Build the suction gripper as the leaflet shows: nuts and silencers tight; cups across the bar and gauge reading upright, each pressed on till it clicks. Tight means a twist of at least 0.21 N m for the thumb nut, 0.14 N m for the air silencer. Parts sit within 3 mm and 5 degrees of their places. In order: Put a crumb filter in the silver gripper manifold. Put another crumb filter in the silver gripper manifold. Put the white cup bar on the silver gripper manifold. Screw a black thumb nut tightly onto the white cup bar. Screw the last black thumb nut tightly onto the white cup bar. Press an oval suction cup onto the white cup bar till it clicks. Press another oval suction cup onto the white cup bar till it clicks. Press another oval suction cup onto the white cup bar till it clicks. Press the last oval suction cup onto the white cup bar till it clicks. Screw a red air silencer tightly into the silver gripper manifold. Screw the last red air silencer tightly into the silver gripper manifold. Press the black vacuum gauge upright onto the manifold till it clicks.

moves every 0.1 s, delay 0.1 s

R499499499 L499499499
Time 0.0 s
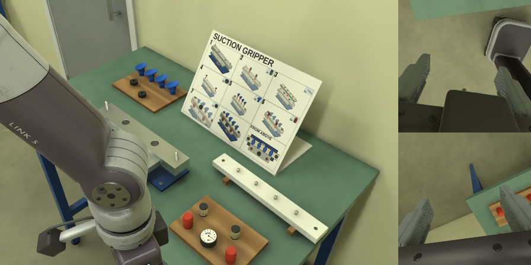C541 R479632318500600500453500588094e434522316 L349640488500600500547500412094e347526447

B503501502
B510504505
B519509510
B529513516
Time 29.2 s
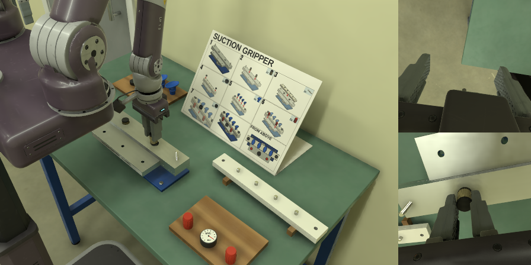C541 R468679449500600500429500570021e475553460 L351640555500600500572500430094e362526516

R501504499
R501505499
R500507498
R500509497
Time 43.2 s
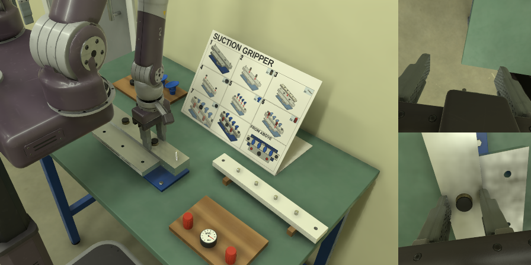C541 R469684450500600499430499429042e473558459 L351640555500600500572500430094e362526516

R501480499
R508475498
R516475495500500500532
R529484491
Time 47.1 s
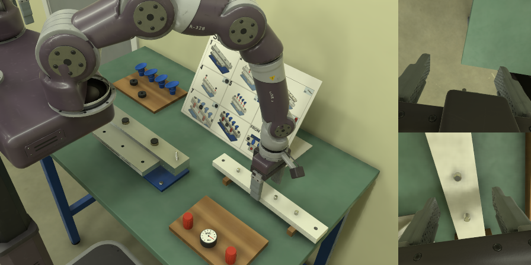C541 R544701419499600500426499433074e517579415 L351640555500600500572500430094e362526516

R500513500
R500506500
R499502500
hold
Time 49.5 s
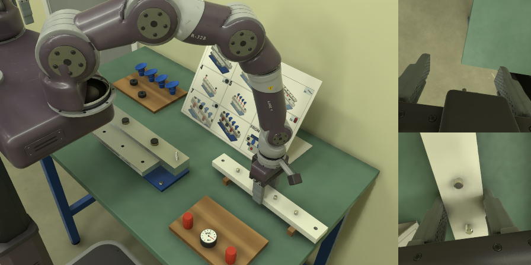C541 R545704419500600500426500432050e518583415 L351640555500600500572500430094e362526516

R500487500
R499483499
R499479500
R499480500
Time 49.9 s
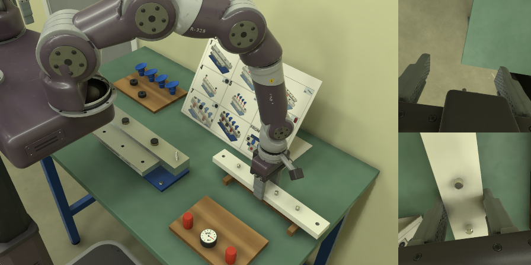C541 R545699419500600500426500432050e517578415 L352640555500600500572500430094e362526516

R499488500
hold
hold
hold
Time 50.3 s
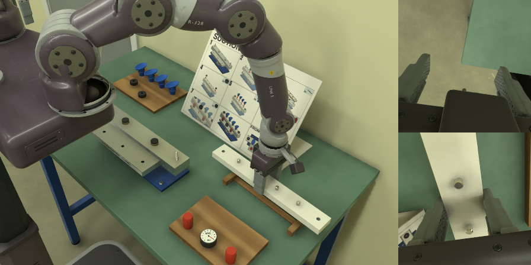C541 R545695420500600500426500432050e517574415 L352640555500600500572500430094e362526516

R498489500
R496480500
R493470501
R490465503
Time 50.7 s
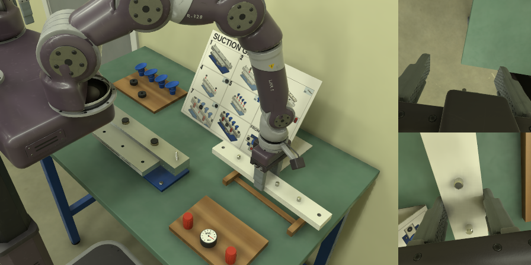C541 R544690420501600500426500432050e516570415 L352640555500600500572500430094e362526516

R486467507
R482474510
R476482514501499501500
R471488519
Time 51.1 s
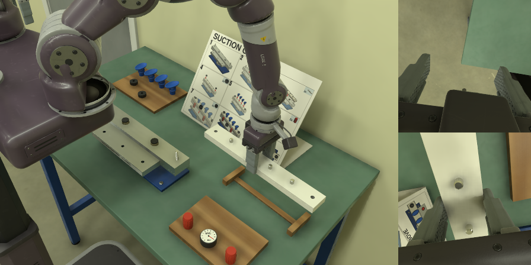C541 R538678423501600500426501432050e511557417 L351640555500600500572500430094e362526516

R468491522500499500500
R466492522500499500500
R465493521
R465494521501498500500
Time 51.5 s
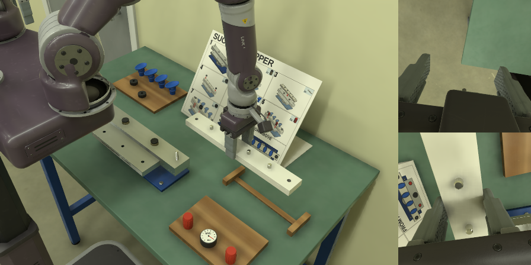C541 R522674434501600500427501432050e503550427 L351640555500600500572500430094e362526516

R465495521
R465495521
R466495521
R467494521501498500500
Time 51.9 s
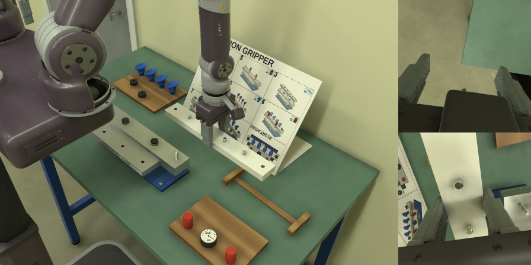C541 R509673442501600501428501431050e498547434 L351640555500600500572500430094e362526516

R467493522
R466492521
R467492520500499500500
R468493518
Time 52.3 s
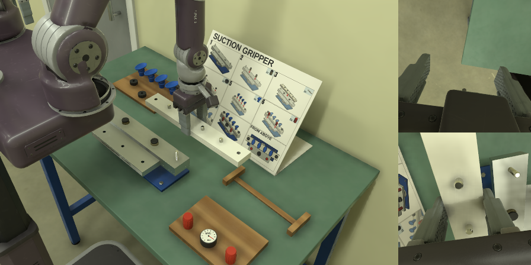C541 R495671452502600501429502430050e488545443 L351640555500600500572500430094e362526516

R467496516
R465498513e471500514
R462498510
R461499507
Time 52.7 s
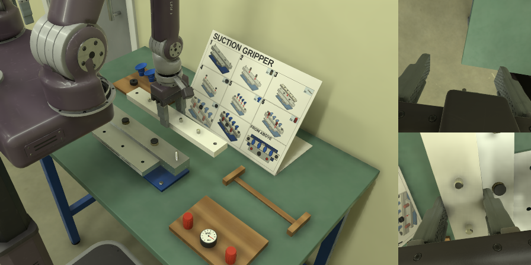C541 R480670458503600501429503429050e477543452 L351640555500600500572500430094e362526516

R460500506
R460500505e467502510 Le500500499
R465501504
R472502503
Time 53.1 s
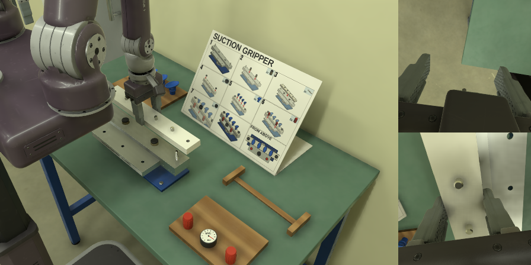C541 R461671461503600501429503429050e459544459 L351640555500600500572500430094e362526516

R483505501
R492507500
R498505499
hold
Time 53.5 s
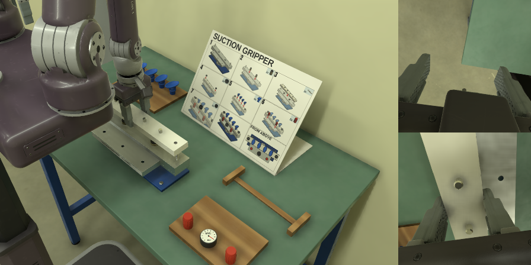C541 R457674462502600501430502429050e455547460 L351640555500600500572500430094e362526515

hold
hold
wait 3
R500499498
hold
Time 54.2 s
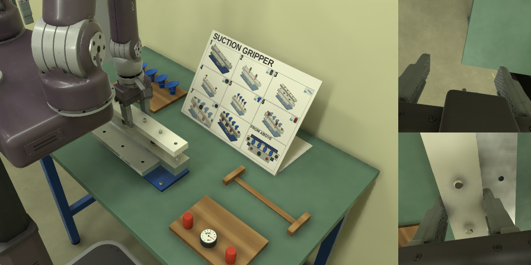C541 R457674462502600501430502429050e455547460 L351640555500600500572500430094e362526516

hold
hold
R500499498500499501500
R501499498
R501500499499500501500
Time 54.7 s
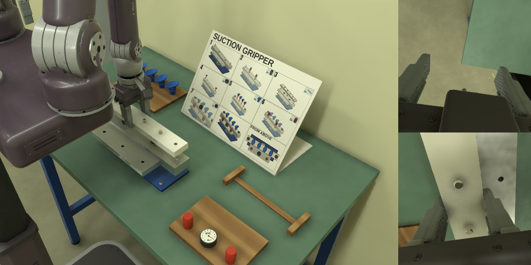C541 R456674462501600501430502428050e455547460 L351640555500600500572500430094e362526516

R501500499
R501500499
R500500499500500500500
hold
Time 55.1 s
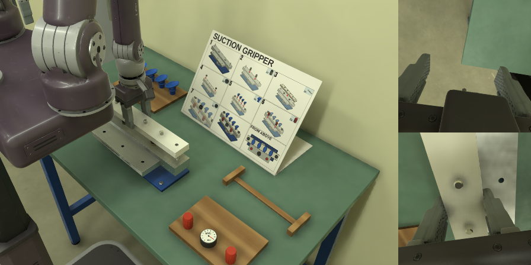C541 R457675462500600500430500428050e456548460 L351640555500600500572500430094e362526516

hold
hold
R500499498
hold
R501500498
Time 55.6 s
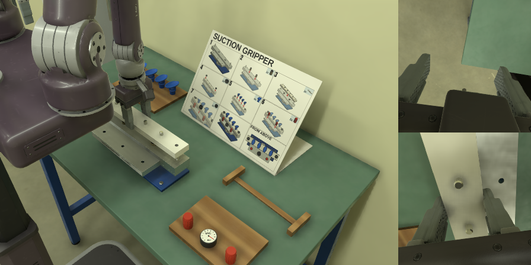C541 R457676462500600500430500428050e456549460 L351640555500600500572500430094e362526516

R501501498
R500501498
R500501498
hold
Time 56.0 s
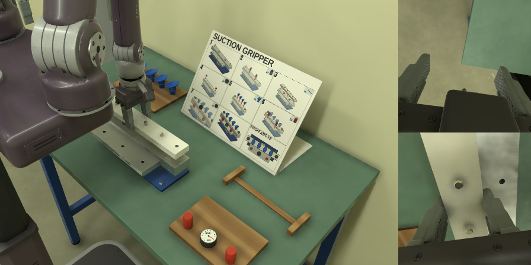C541 R457677462500600500430500428050e456549461 L351640555500600500572500430094e362526516

R501500498
hold
R500499497
hold
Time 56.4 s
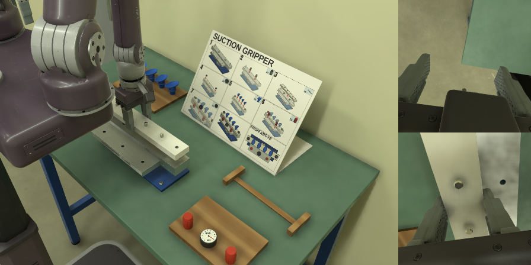C541 R457677462500600500430500429050e457550461 L351640555500600500572500430094e362526515

hold
R501500498
R501501498
R501503498
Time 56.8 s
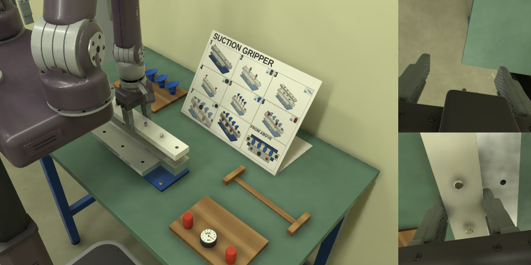C541 R457678462501600500430500429050e457550461 L351640555500600500572500430094e362526515

R501504498
R500505498
R500505498
R501504499
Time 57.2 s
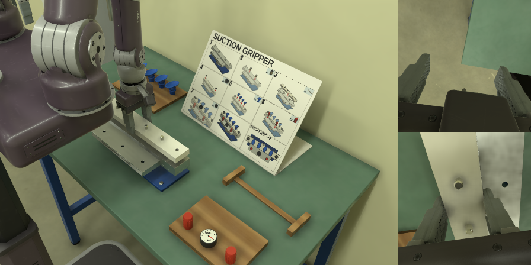C541 R457680462500600500430500428050e457553462 L351640555500600500572500430094e362526515

R500504498
R500502498
hold
hold
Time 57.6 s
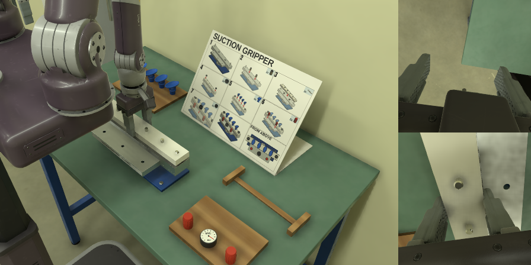C541 R457682462500600500430500429050e457555463 L351640555500600500572500430094e362526515

hold
R500500498
R500502498
R500503499
R500502499
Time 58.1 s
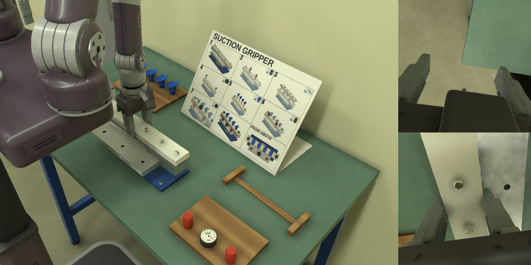C541 R457683462500600500430500428050e457556463 L351640555500600500572500430094e362526515

R500501499
R500500498
hold
hold
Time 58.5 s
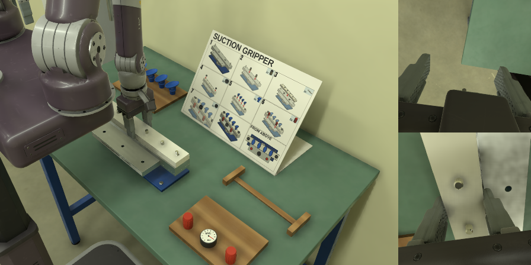C541 R457684462500600500430500428050e457557464 L351640555500600500572500430094e362526515

hold
R500500499
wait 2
R501502499500500500516
hold
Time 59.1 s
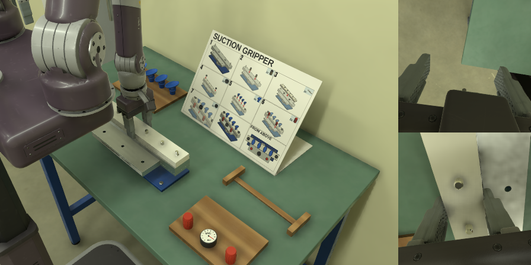C541 R457684462500600500430500428050e457557464 L351640555500600500572500430094e362526516

R500501498
hold
hold
R500499499
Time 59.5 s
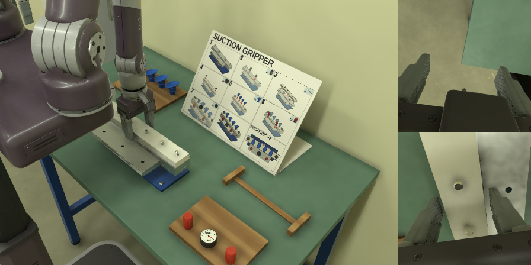C541 R457685462500600500430500428066e457558464 L351640555500600500572500430094e362526516

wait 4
R500499499
hold
hold
R500490498 L506502498500497500460
R501480498 L514505498500493500460
R505473495 L523509499500488500473
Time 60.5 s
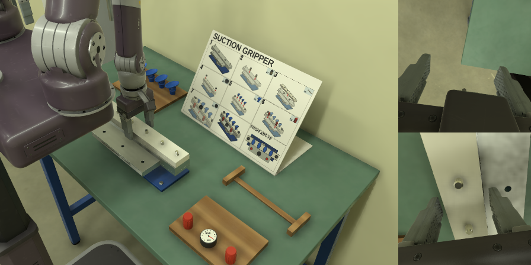C541 R457683462500600500430500428066e457556464 L352641555500600500573500432080e363527516

R509472490 L529512499500485500500
R517479481 L531513499501484500500
R526490474 L531512498501483500500
R530497469 L532512499500483499500
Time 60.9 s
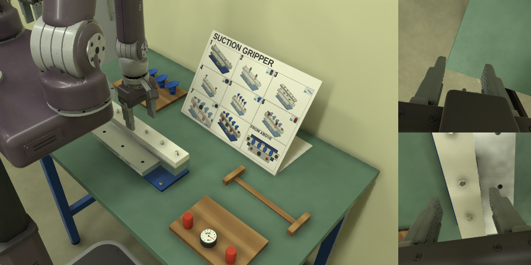C541 R461672458500600500430500428066e461545457 L363646555499600500585500448053e368529519

R531499467500500500484 L532512500500484499500
R531499467 L532512500501484500500
R530498466 L532512500501483500500
R530497466 L532512499500483499500
